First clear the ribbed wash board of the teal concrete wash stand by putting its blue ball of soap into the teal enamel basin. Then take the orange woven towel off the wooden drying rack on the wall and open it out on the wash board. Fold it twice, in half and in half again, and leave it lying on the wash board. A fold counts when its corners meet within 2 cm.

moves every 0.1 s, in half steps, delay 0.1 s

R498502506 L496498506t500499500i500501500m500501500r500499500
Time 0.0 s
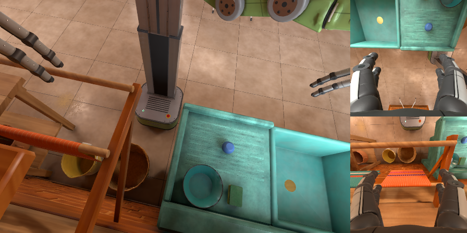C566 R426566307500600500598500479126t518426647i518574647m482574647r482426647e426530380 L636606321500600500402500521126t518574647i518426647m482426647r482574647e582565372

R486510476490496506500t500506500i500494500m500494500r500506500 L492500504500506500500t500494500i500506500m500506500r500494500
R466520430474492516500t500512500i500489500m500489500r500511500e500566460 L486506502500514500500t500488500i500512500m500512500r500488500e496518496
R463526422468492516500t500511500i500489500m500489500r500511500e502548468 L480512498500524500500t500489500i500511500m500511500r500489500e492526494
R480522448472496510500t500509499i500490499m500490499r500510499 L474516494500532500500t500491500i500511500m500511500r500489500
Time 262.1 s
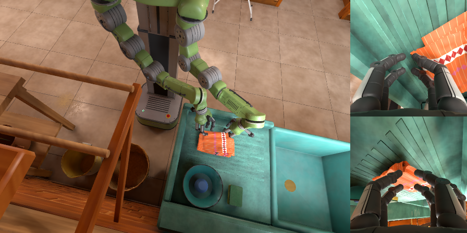C566 R557723329534586463573500568024t519480647i518520647m482520647r482480647e479688403 L593729333490598515435505424012t518514647i518486646m482486647r482514646e554675386

R502516502
R502516502 L498500502
R502514502
R500510502
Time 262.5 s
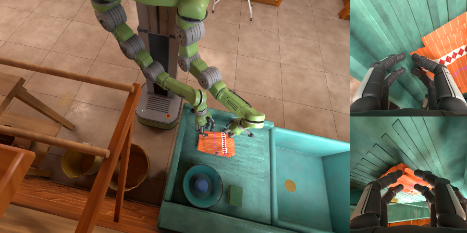C566 R558727329535586462574500568024t519480647i518520647m482520647r482480647e479689403 L592730333490598515435505424011t518513646i518486646m482486647r482514646e554676386

R500504502 Lt500501500
hold
R498498502
hold
Lt500502501
L500500500
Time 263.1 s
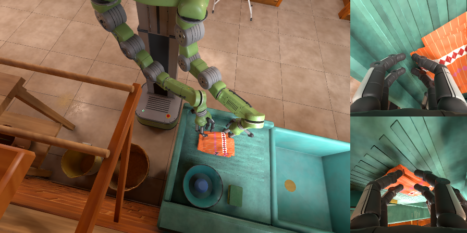C566 R558728329535586462574500568024t519480647i518520647m482520647r482480647e479689403 L592730333490598515435505424011t518513646i518486646m482486647r482514646e554676386

L502500498
L504500496
L506500496
L506500496
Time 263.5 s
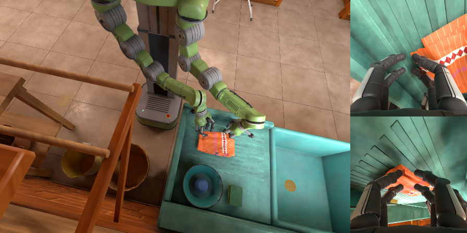C566 R558728329535586462574500568024t519480647i518520647m482520647r482480647e479689403 L593730332490598515435505424012t518514646i518486646m482486647r482514646e554676385

L506500494
L506500494
L506500494t501502501
L504500496
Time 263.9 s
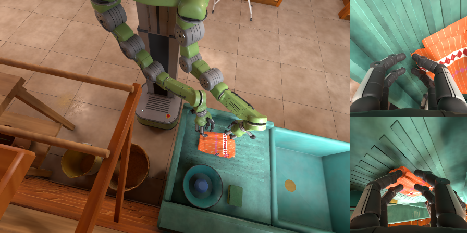C566 R558728329535586462574500568024t519480647i518520647m482520647r482480647e479689403 L595730330490598515435505424012t518514646i518486646m482486647r482514646e556675383

L504500498
hold
hold
hold
R498492502502500496500
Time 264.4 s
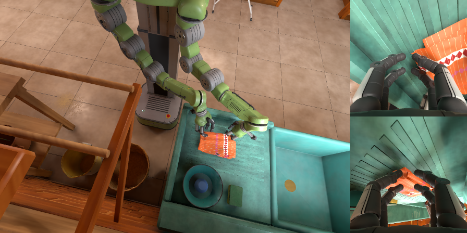C566 R558728329535586462574500568024t519480647i518520647m482520647r482480647e479689403 L596730329490598515435505424012t519514647i518486646m482486647r482514646e556675382

R498488502506500492500
R502490502508500492500
R506496502
R506502502502500498500
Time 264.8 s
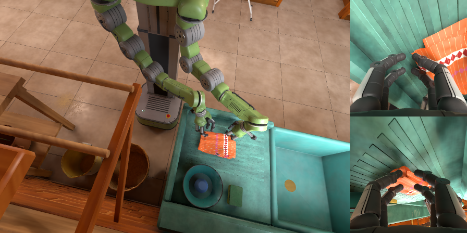C566 R558726329539586466573494568024t519480647i518520647m482520647r482480647e478689402 L596730329490598515435505424012t519514647i518486646m482486647r482514646e556675382

R504508504 Lt500501501
R500510502
R498508502
R498504502
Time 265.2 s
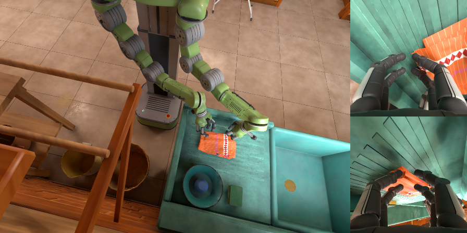C566 R559728329539586466573493568024t519480647i518520647m482520647r482480647e479689402 L596730329490598515435505424012t519514647i518486646m482486647r482514646e556675382

R498502502
Lt500501500
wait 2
L498502502
hold
L502502500
L506502500
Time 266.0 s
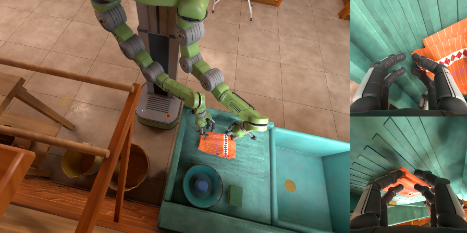C566 R559728329539586466573494568023t518480647i518520647m482520647r482480647e479689402 L596730329490598515435505424012t519514646i518486646m482486647r482514646e556675382

Rt500499500 L508502500
L508502500
L508502498
L508502498
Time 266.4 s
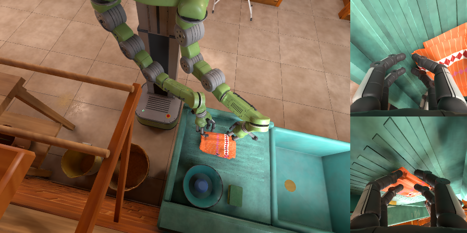C566 R559729329539586466573494568023t518480646i518520647m482520647r482480647e479689402 L597730329490598515435505424012t518514646i518486646m482486647r482514646e558674381

L506502500
L506502500
hold
Lt500502501
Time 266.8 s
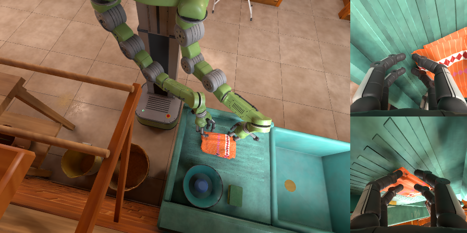C566 R559729329539586466573494568023t518480646i518520647m482520647r482480647e479689402 L599730328490598515435505424012t518514646i518486646m482486647r482514646e559674380

Rt501499501
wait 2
L500502500
L502502498
L502502496
L504502494
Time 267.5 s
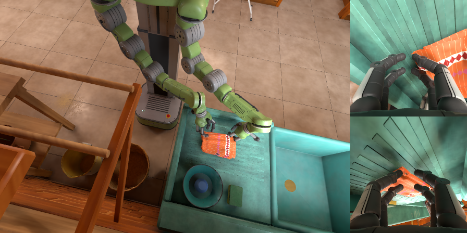C566 R559728329539586466573494568023t519480647i518520647m482520647r482480647e479689402 L599730327490598515435505424012t518514647i518486646m482486647r482514646e559674380

L504502492t501502501
Rt500498500 L504502492
L502502494
L502502496
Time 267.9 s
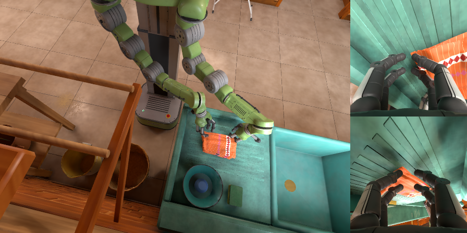C566 R559728329539586466573494568023t519480647i518520647m482520647r482480647e479689402 L601730326490598515435505424011t518513646i518486646m482486647r482514646e561673378

L500502498t501503501
hold
hold
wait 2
L498500500
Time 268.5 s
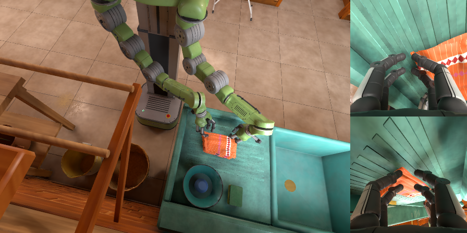C566 R559728329539586466573494568024t518480646i518520647m482520647r482480647e479689402 L601730325490598515435505424011t519513646i518486646m482486647r482514646e561673377

L498498498t500504501
Rt501499501 L496494498
L496490498t500503501
L496484498t500501501
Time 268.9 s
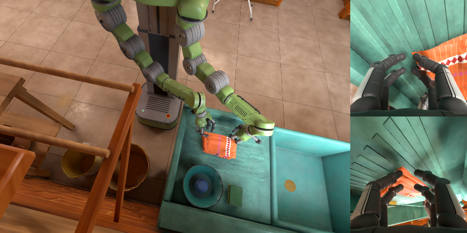C566 R559728329539586466573494568023t519480646i518520647m482520647r482480647e479689402 L601730324490598515435505424014t519516647i518486646m482486647r482514646e561672377

Rt500498501 L498478498t500498500
L498470500t500497499
L500466502
L502464506
